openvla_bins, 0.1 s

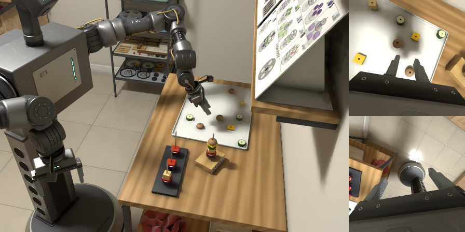R -346 212 1036, -3 77 63, -89 27 -36, 110. L 155 -31 1561, 52 67 53, -2 63 -77, 37. Base. Camera 1053, 3 -77 -63

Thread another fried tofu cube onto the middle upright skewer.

128 128 128 128 128 128 255 143 121 138 129 124 127 87 128 128 128
